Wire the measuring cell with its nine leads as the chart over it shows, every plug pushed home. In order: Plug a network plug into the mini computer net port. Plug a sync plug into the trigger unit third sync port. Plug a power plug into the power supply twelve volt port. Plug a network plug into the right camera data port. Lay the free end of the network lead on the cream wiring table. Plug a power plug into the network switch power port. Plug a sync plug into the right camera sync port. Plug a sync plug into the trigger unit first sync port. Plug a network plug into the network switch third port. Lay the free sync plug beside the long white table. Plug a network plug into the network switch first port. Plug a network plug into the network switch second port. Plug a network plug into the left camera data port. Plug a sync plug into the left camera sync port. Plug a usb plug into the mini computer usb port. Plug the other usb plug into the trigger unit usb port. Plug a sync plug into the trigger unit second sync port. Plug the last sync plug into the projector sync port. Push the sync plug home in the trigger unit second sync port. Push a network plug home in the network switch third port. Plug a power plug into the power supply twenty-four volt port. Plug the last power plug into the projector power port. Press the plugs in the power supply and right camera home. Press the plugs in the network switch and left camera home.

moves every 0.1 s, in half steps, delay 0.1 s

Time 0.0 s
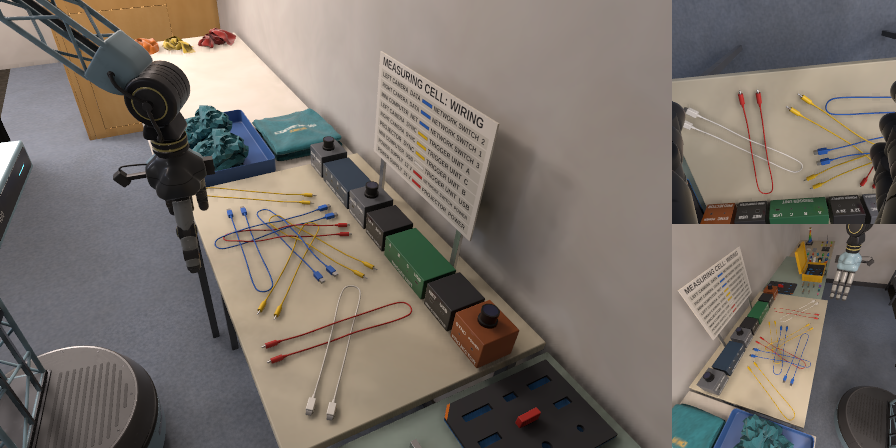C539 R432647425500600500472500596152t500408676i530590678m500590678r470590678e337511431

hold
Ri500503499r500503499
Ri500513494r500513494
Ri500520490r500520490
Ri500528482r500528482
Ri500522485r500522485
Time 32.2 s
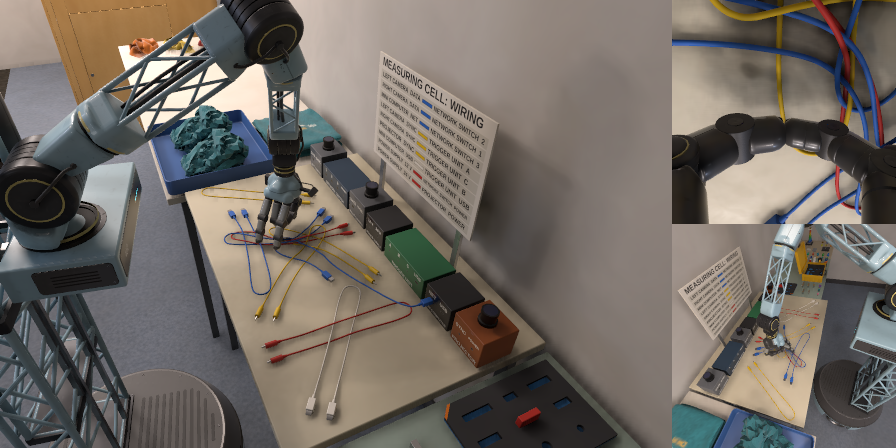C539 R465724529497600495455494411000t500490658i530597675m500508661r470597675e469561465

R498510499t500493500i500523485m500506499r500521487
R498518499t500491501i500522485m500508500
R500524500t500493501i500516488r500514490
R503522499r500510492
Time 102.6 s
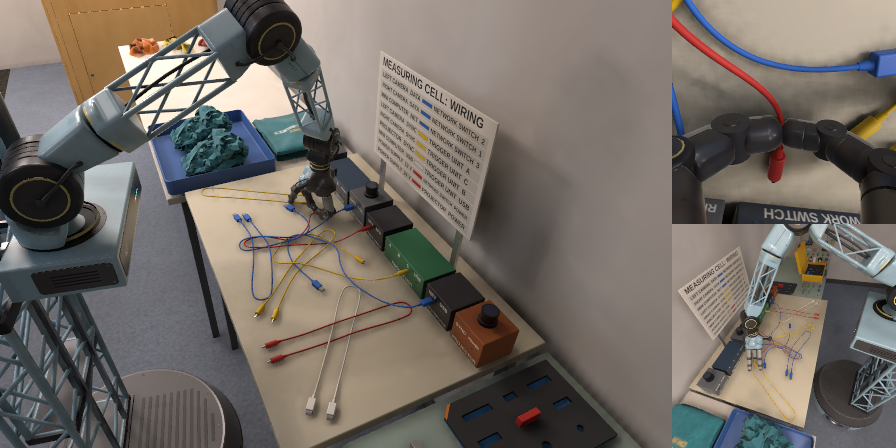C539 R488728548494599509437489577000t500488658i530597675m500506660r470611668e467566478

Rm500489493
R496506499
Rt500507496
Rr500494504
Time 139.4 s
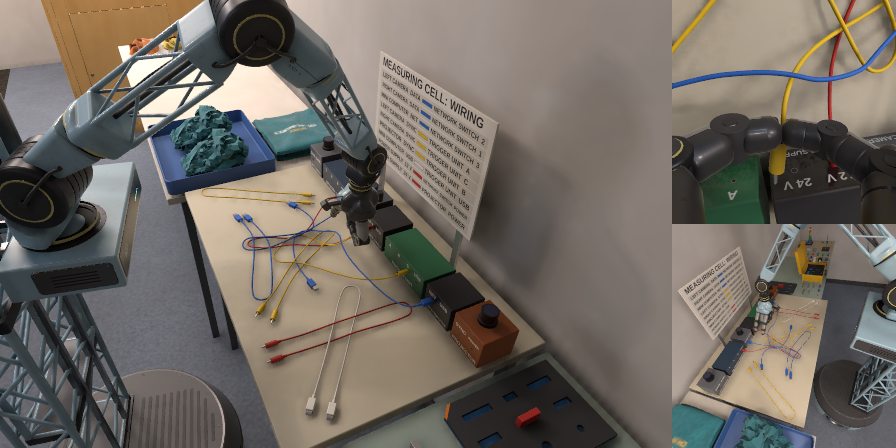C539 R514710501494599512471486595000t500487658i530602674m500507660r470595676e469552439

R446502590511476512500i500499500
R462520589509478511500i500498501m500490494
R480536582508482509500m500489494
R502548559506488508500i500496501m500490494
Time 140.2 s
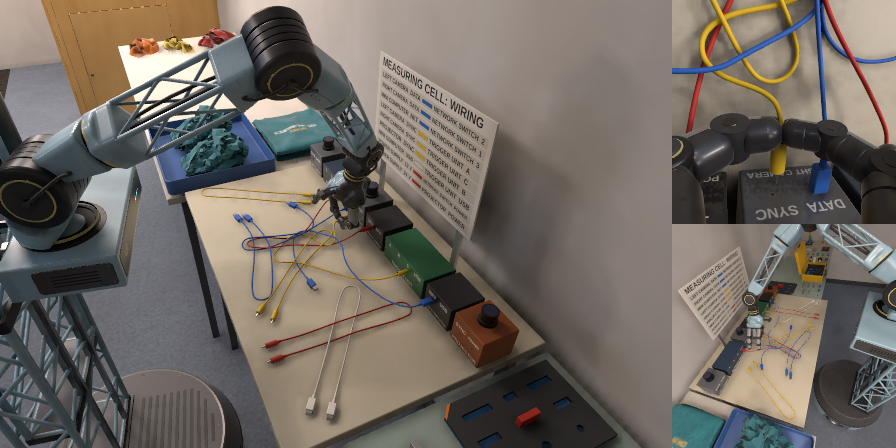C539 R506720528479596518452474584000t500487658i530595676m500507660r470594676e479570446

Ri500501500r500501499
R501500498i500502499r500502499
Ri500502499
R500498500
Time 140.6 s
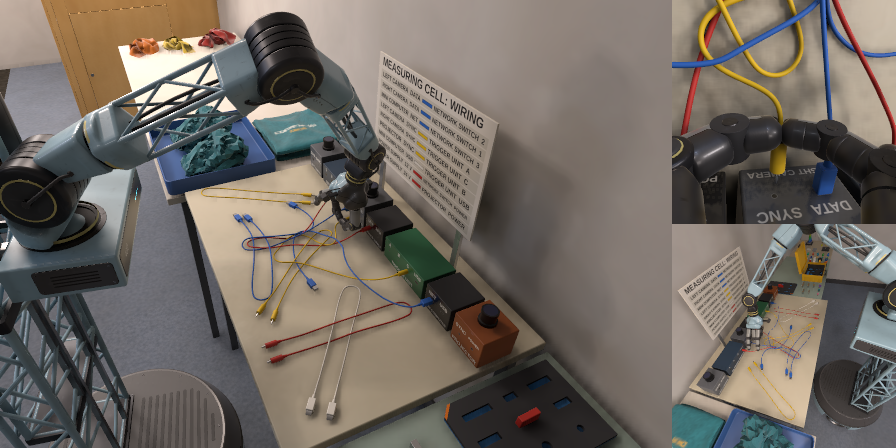C539 R507721529479596519452473584000t500487658i530595676m500507660r470595676e479572447

R508496502501502498500
R515494505
R515494505
R509500505500502500500
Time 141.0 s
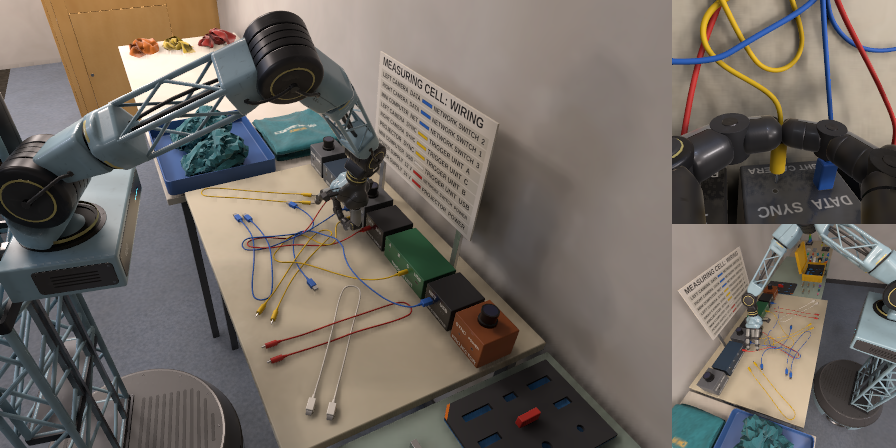C539 R508721529480596519453474584000t500487658i530596675m500507660r470596675e479572447

R505504504
R505504504
R505502504
R505498504
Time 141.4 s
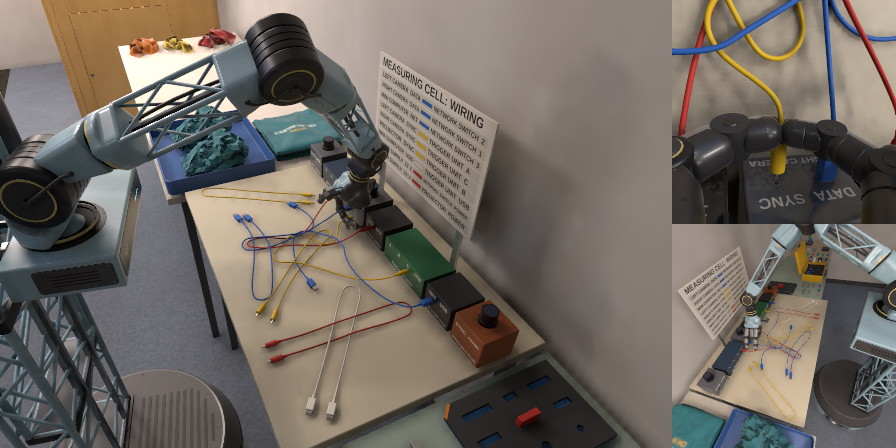C539 R510721530480596519453474584000t500487658i530596675m500507660r470596675e479573448

R505494504500498500500
R505492504
Rt500505497m500493496
R504498501i500499500m500492495
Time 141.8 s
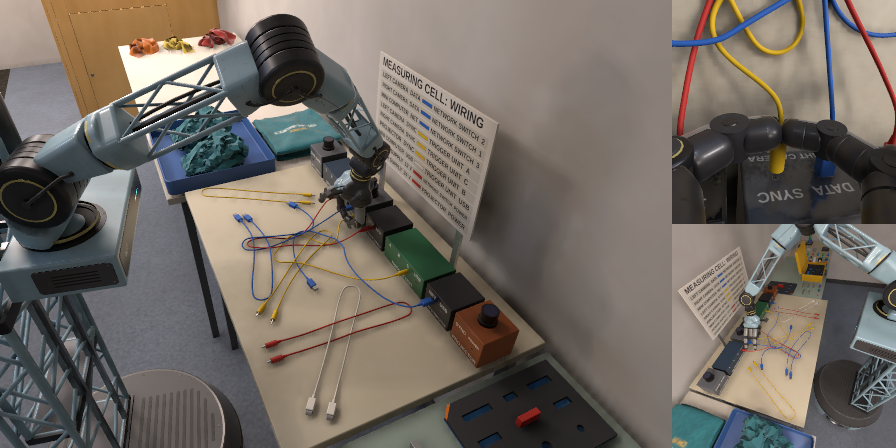C539 R510720531480596519453474584000t500487658i530596675m500507660r470596675e480573448

Rt500506497i500499501m500491495r500499501
Rt500507496m500490494
Ri500499501m500489493
Rt500508495m500488492r500499500
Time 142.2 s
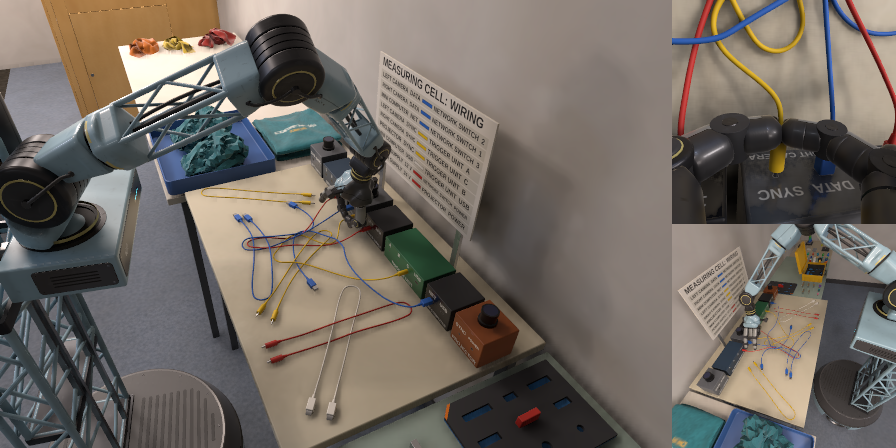C539 R511720531480596519453474584000t500487658i530596676m500507660r470596676e480573448

R505498504r500499500
R508498507m500488493
R512498508
R514498509
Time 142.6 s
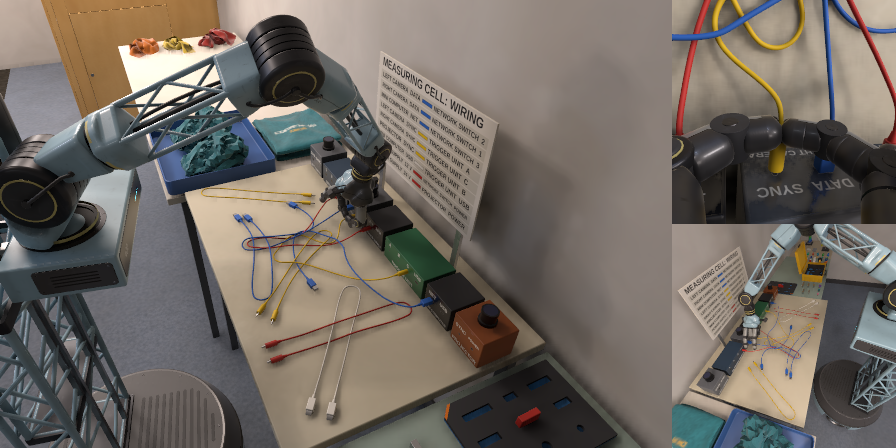C539 R511720531480596519453474584000t500487658i530595676m500507660r470595676e480573448

R517496507
R517496507
R513498506
hold
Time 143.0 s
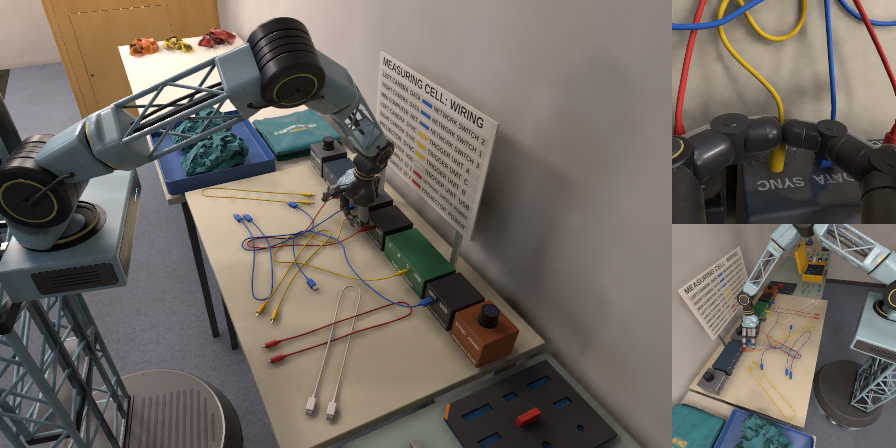C539 R513720532479596519453474584000t500487658i530595676m500507661r470595676e480574449

hold
R505498504t500507496i500502499m500490494r500503499
R501498503t500502497i500514493m500497496r500514493
R500498500t500497499i500517491m500506499r500521488
R498498499t500495500i500520487m500509500r500524484
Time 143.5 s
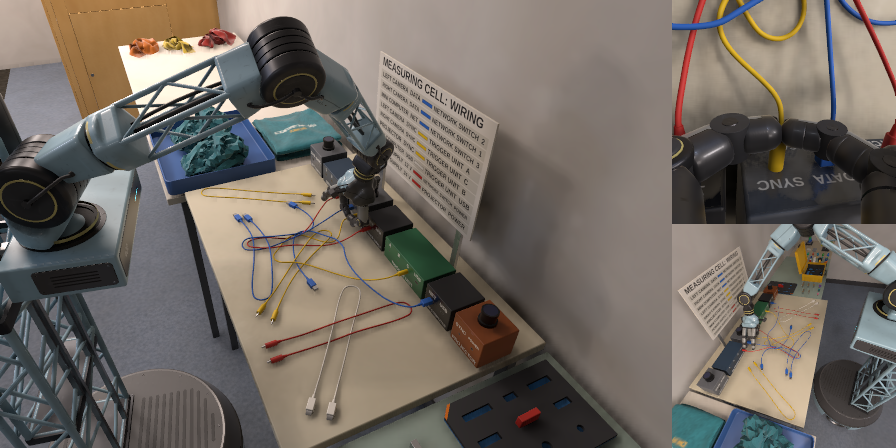C539 R513720532480596519453474584000t500487658i530602673m500507660r470602673e480574449

R498496499500498500500t500494500i500515490m500510501r500516489
R496492501t500496500i500512490m500506501r500511491
R492480498500502500500t500498500i500509492m500502500
R485466500499506497500i500506495r500503497
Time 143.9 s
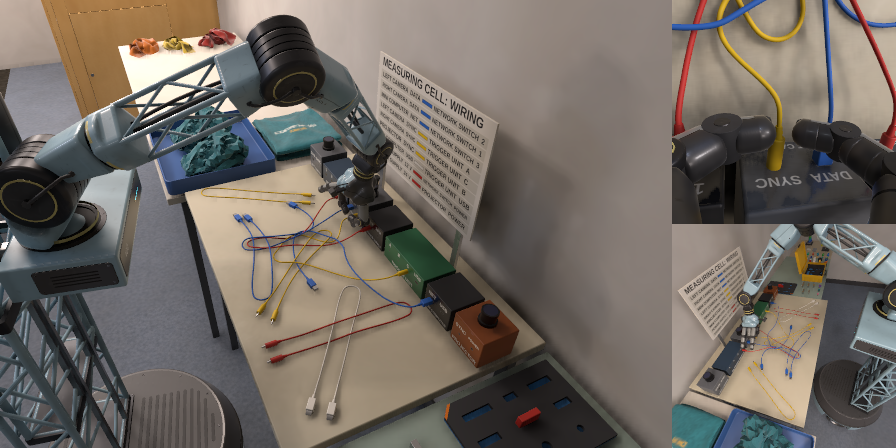C539 R512719532480596519452474584012t500481658i530620660m500516660r470622659e480573448

R465452516494512494500
R441450540490518491500t500499500m500501500
R424464562487522489500t500496500m500505500e444434577
R418484573487524489500t500492500m500508500e457460577
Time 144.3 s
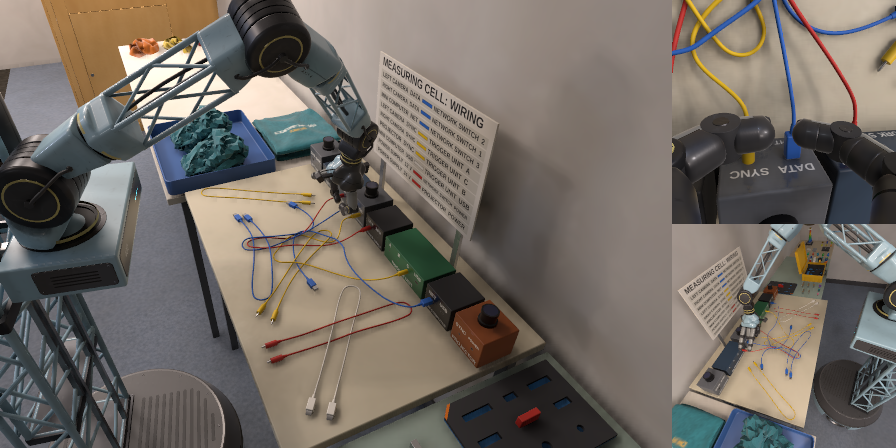C539 R504710537486598516460479589012t500481658i530625656m500517660r470625657e473562454

R419496577485524489500t500491500m500509500e466482573
R418498579485524489500e471492573
R415502578487524489500e466496582
R420506575488522490500e455494597
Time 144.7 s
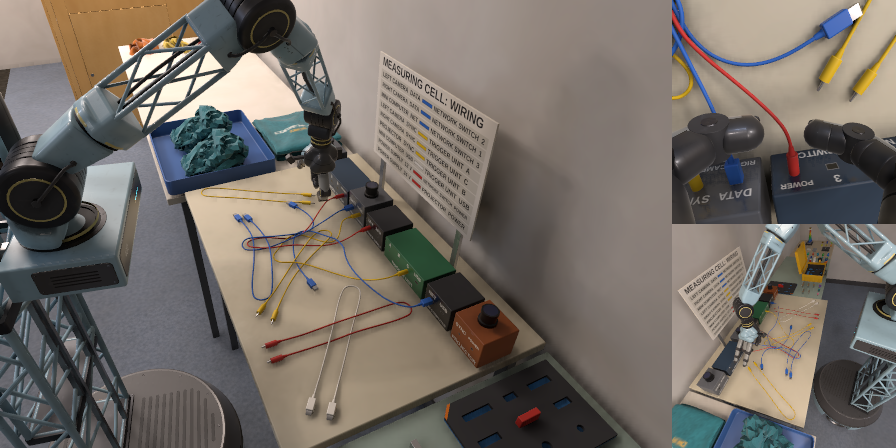C539 R487709552496600508475492596029t500473658i530625657m500526660r470625657e465557469

R431520564490518493500
R450536547491512495500
R473542525
R491536510498502499500
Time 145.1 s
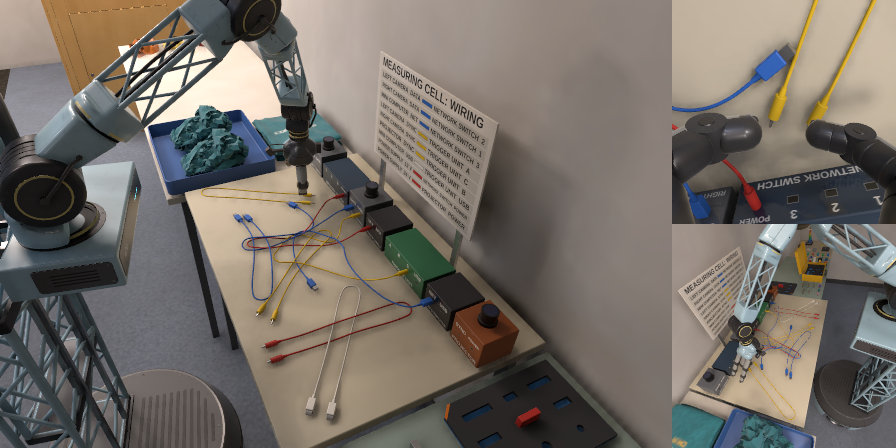C539 R475714564501600501486500599031t500472658i530625657m500526660r470625657e457558487

R497520503
R498510499
hold
hold
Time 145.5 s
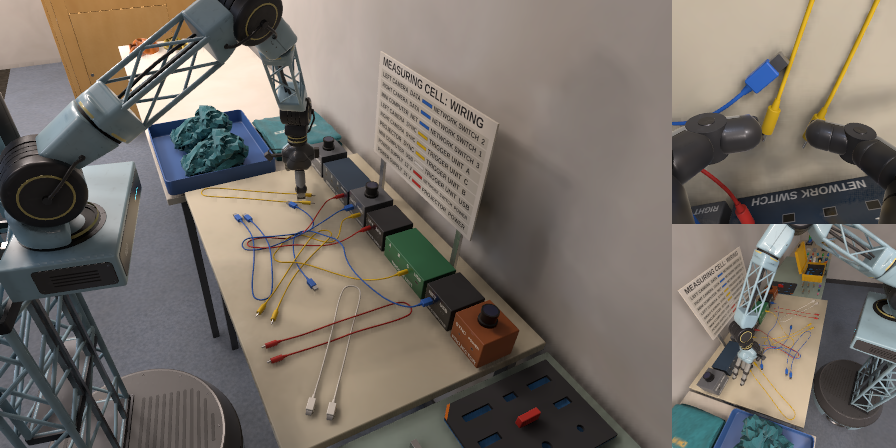C539 R474718565501600500486500599031t500472658i530625657m500526660r470625657e457561491

hold
R501510498500494500500t500505500m500496500
R499520496502490501500t500506500m500495500
R498532493502484501500m500495500
R499534491502480501500t500501500m500499499
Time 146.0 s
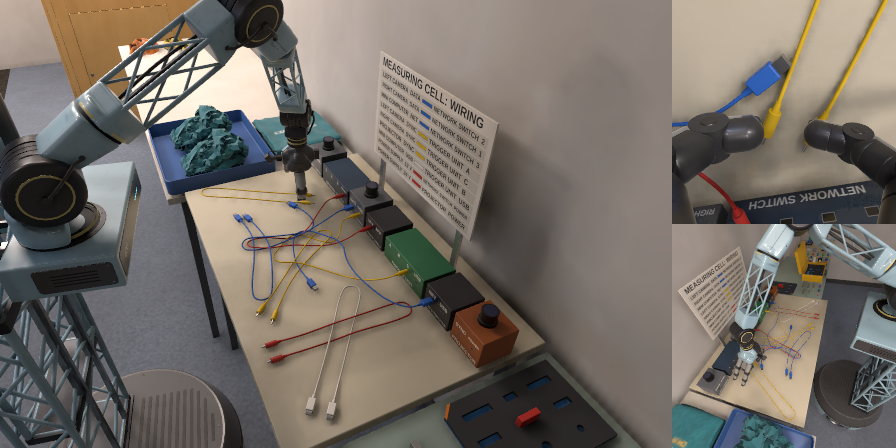C539 R474720564501600501483499599026t500474658i530625657m500524660r470625657e458562491

R498534493502482501500t500502499i500496503m500496498r500497503
R501528496502488501500t500500501i500499500m500498500r500500501
R499520497t500499500i500499500m500498500
R501514498t500503499i500497503m500494498r500497503
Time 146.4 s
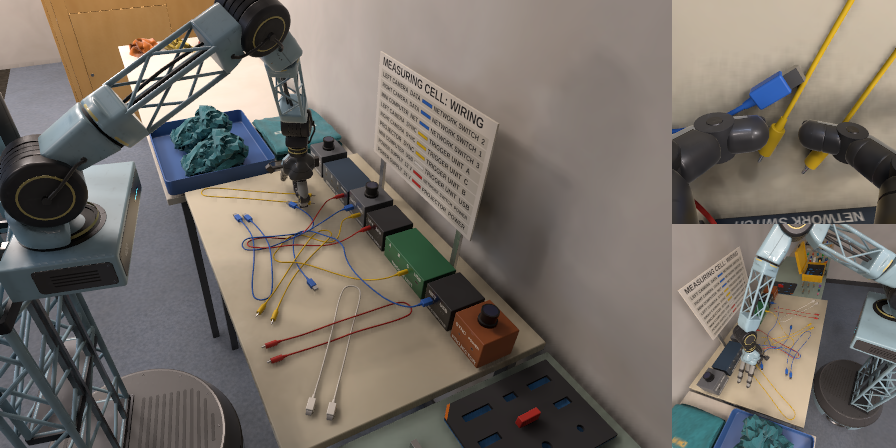C539 R474727563500600502472498596020t500477657i530622659m500520659r470624658e461567491

R500506500t500500499i500502499m500499500r500500499
R500502500t500503499i500499501m500496499r500499500
Rt500500501i500502498m500503502r500503497
Rt500501501m500500501
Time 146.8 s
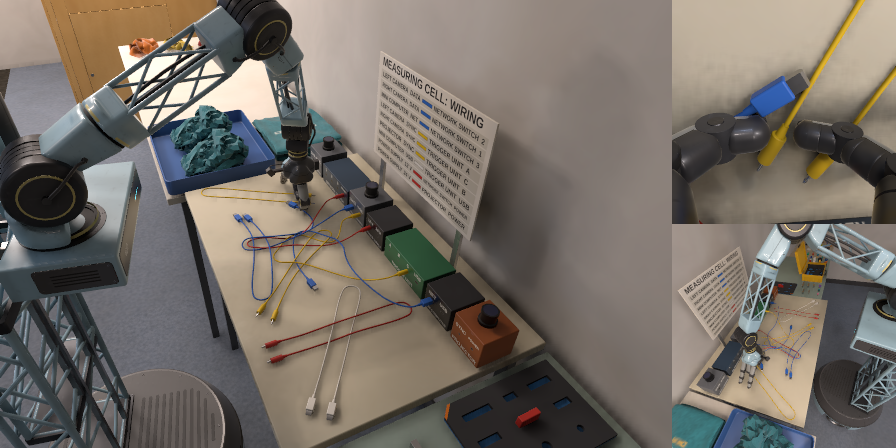C539 R474729563500600502471498596016t500478657i530623658m500517659r470620661e461568492

Rt500504501m500497501
Rt500505500
Rt500505500m500495500
Rt500505500m500495500
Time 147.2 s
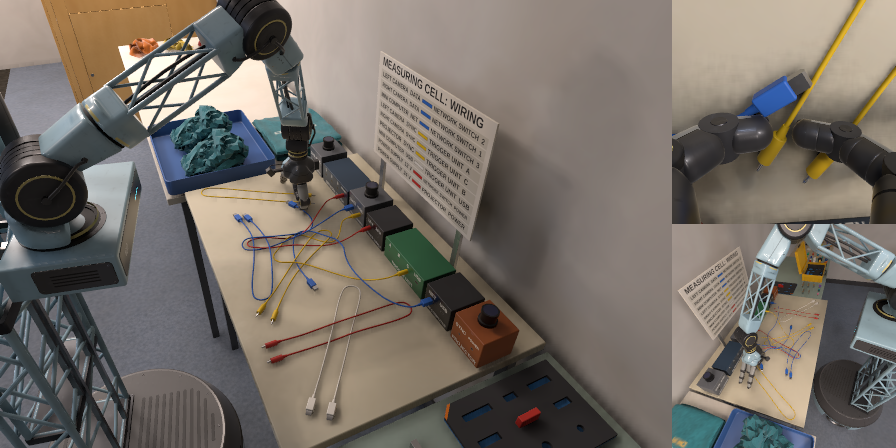C539 R474729563500600502471498596011t500481658i530624657m500515660r470621660e461568492

Rm500495500
Rt500501500m500500501
Rt500502498i500499501m500496498r500503498
Rt500503498i500495504m500495497r500499501
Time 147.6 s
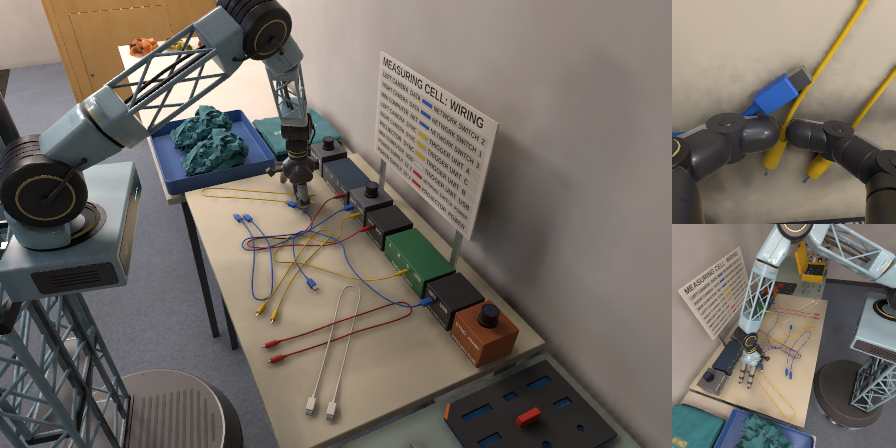C539 R474729563500600502471498596003t500484658i530624657m500511660r470621660e461568492

R500496500i500493506r500496504
R500492500i500492506r500493506
R500482500t500502499i500492506m500497499r500492506
R500476500t500503499i500492506r500492506
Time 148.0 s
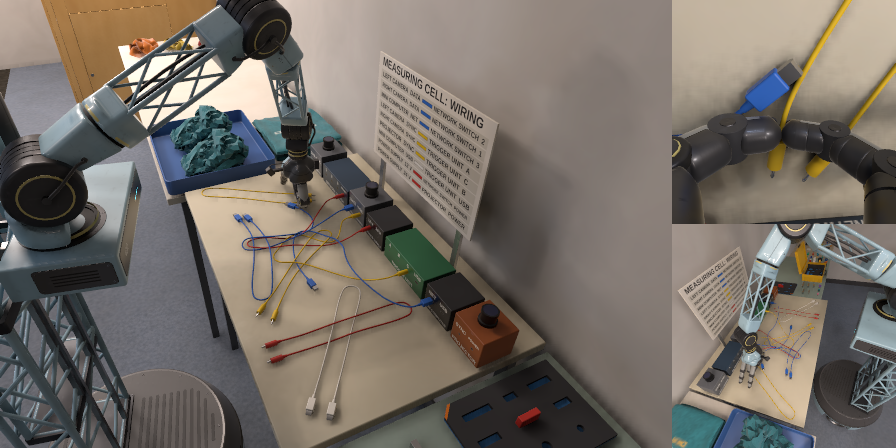C539 R474728563500600502471498596000t500486657i530618662m500508658r470618663e461568491

R500470500i500492505m500496499
R498472499i500492505m500496498r500493505
R498480499t500503499i500492505m500495498r500494504
Ri500492505
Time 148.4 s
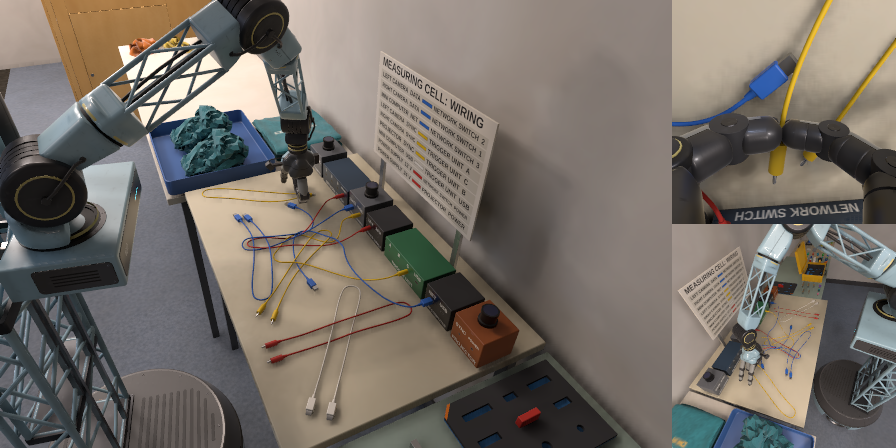C539 R474723563500600502471498596000t500487657i530608669m500508659r470610669e460564489

Rt500503499i500492504m500495498r500498501
Rt500504498i500491504m500494497r500498501
Ri500493503r500498501
R500496500r500497502
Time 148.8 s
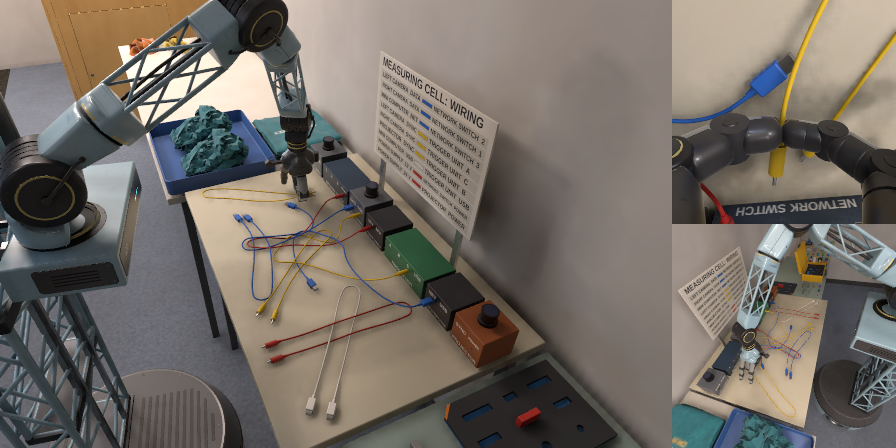C539 R474722563500600502471498596000t500487657i530599674m500507659r470605672e460563489

R503484499m500493497r500497502
R503464499t500505498i500499501
R498436499502498501500m500493496r500500499
R493414496503496503500r500501499e493452450
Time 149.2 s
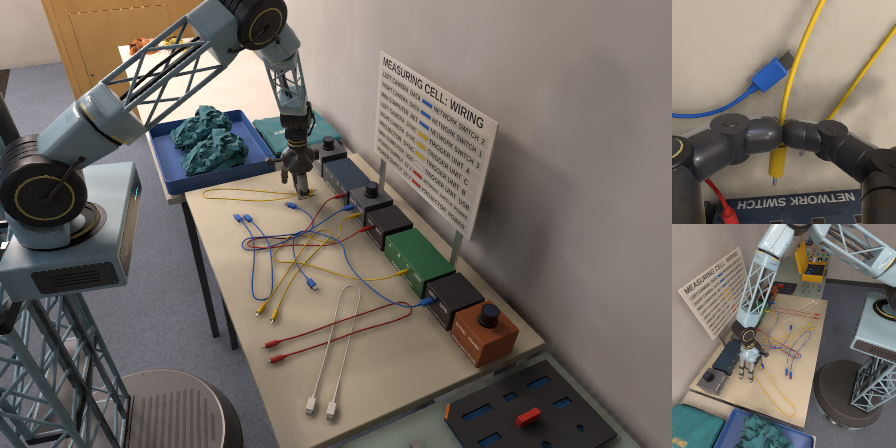C539 R474718563500600502471498596000t500487658i530595676m500507660r470602674e459561488

R484410478505494504500t500506497m500491495r500500499
R479422454506494506500t500507496m500490494r500496502
R482450423508494507500m500489494
R489476400508494507500m500489493r500495502
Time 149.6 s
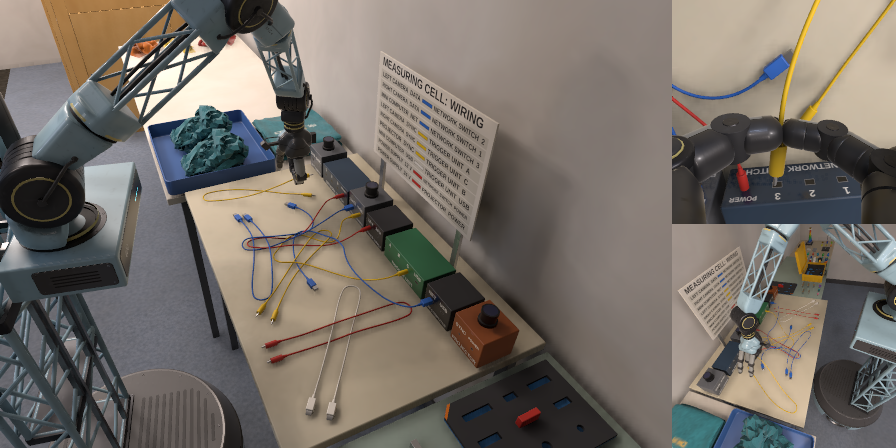C539 R471702559498600506468494594000t500487658i530595676m500507660r470601673e457549476

R498492386508492509500t500507496
R503498384506492508500r500497501
R513502387506492508500
R522506390506494506500e525504386
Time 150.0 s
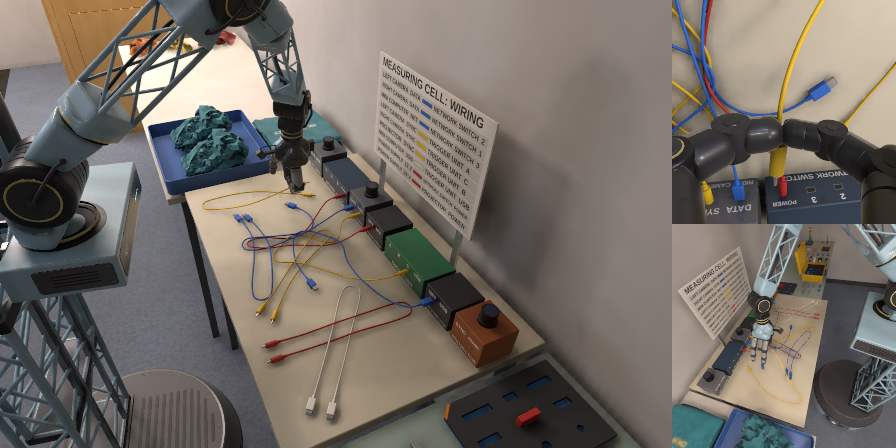C539 R470698538493599511463487592000t500488658i530595676m500507660r470596675e458542456

R537508396508494507500e532518380
R550512400508494509500
R557516405506492508500
R563516407506492506500
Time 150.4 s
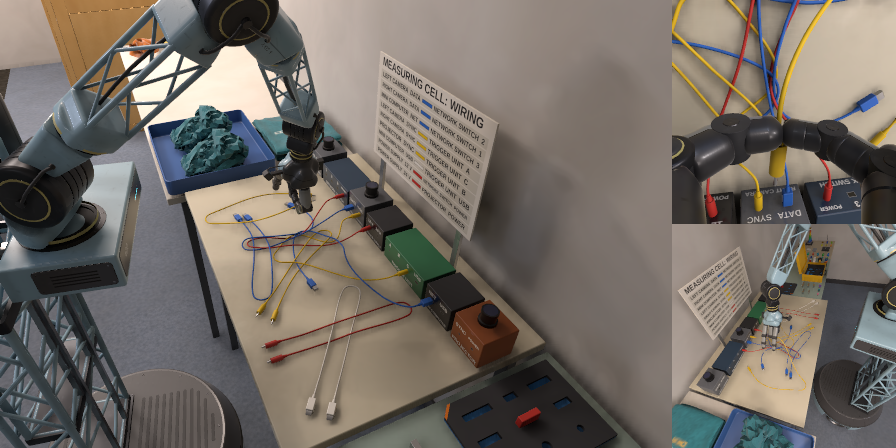C539 R477700517488598516460481589000t500488658i530595676m500507660r470596676e463544433

R563516407506494506500
R566516410506494506500
R572518418506494508500
R581520429506494508500
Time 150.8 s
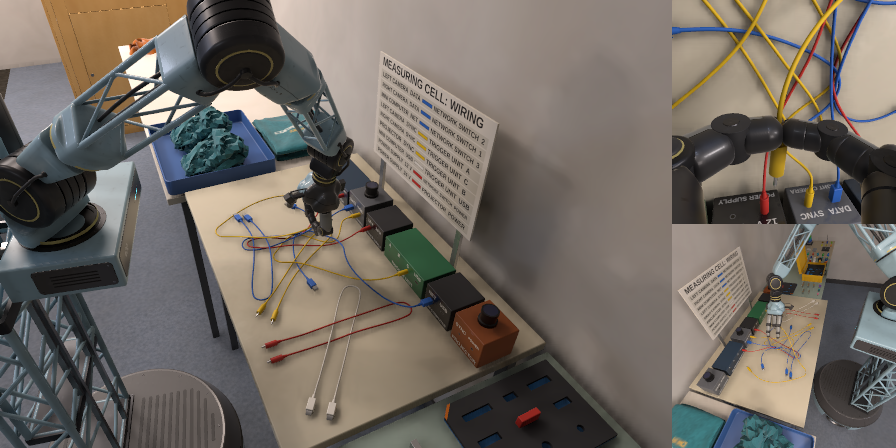C539 R490703498483597520456475586000t500488658i530595676m500507660r470596676e468553411

R591524443506494506500
R599528458505494504500
R597538478503496503500e535582482
R588548492e537582501
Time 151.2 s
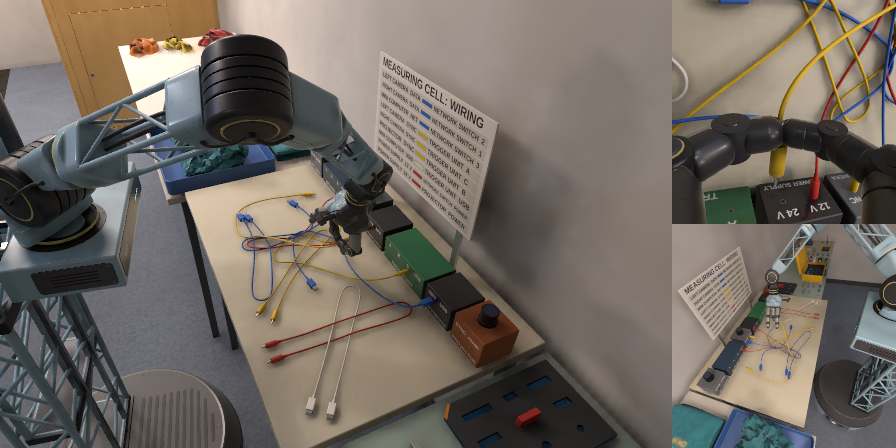C539 R507707486477595523453468583000t500488658i530595676m500507660r470596676e473568396

R570552505500500500500e535570515
R551548512
R531538514
R520526510
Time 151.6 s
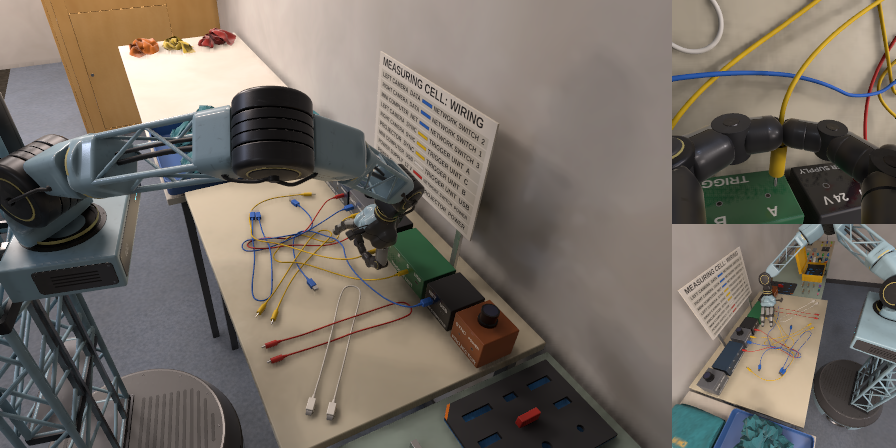C539 R523717485475594524453467582000t500488658i530595676m500507660r470596676e480583398

R511510506
hold
hold
R498500499
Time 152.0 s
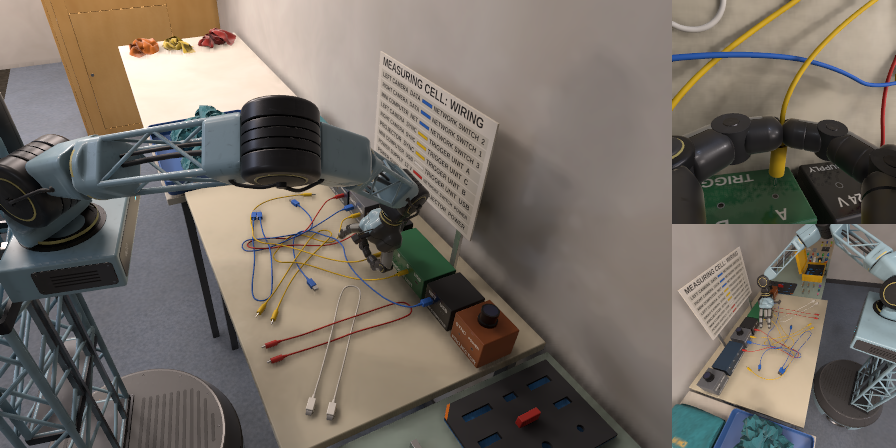C539 R525720487476594524453467582000t500488658i530595676m500507660r470596676e482586400

hold
R503502503497496497500
R510502507494494494500
R512502510494496494500
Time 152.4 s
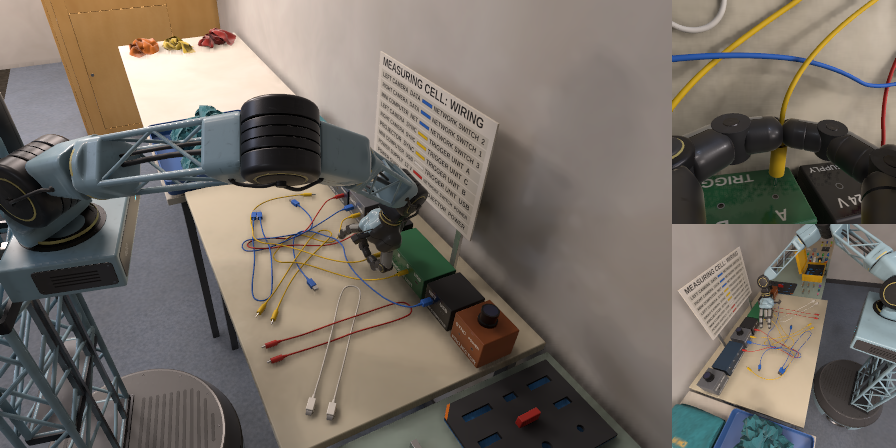C539 R525721487477595523452468582000t500488658i530595676m500507660r470596676e482586401

R511500506493498496500
R508500502
R507500504
R506504502
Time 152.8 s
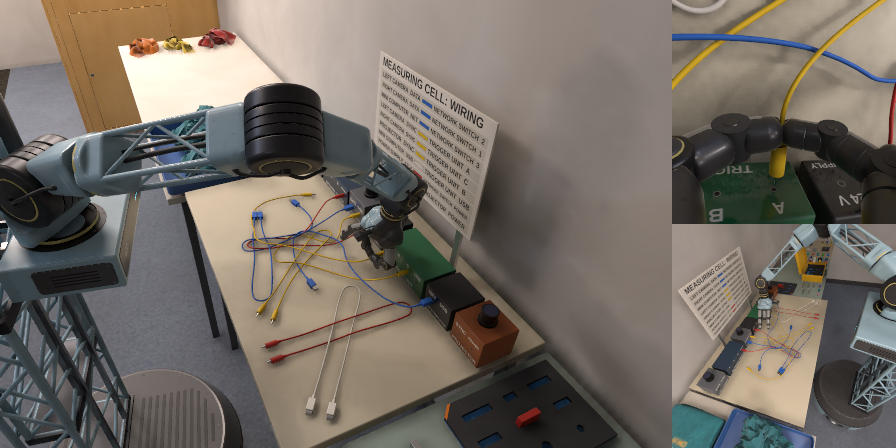C539 R528721488479596518449473582000t500488658i530595676m500507660r470596676e482584406

R506504502
R509500505
R508496507
R510490507
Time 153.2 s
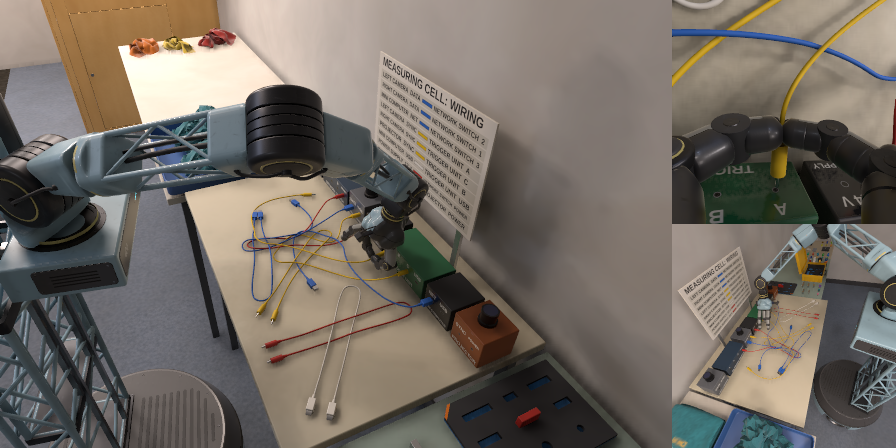C539 R528722488479596518449474582000t500488658i530595676m500507660r470596676e483585406

R512488508500502500500
R510490507
hold
hold
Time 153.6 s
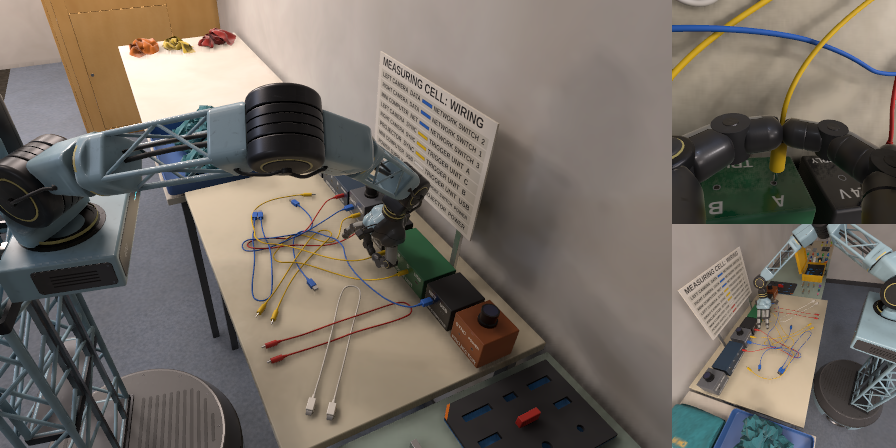C539 R529720489479596518450474583000t500487659i530595676m500508660r470596676e483585407

hold
hold
hold
hold
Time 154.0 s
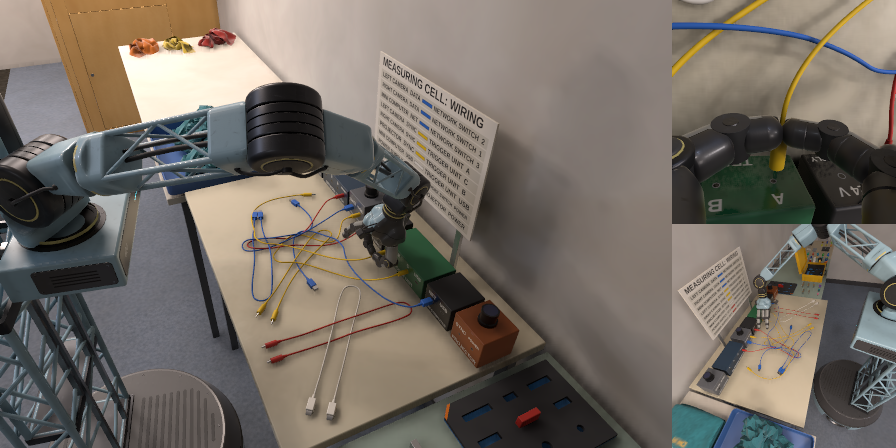C539 R529720489479596518450474583000t500487659i530595676m500508660r470596676e483585407

R507496504
R509496505
R511496506
hold
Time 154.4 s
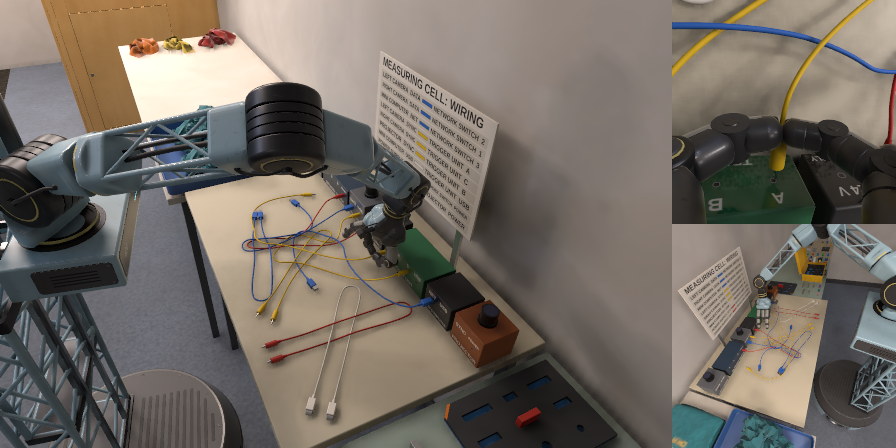C539 R529720489479596518450474583000t500487659i530595676m500508660r470596676e483585407

R511498506
hold
hold
R503500503
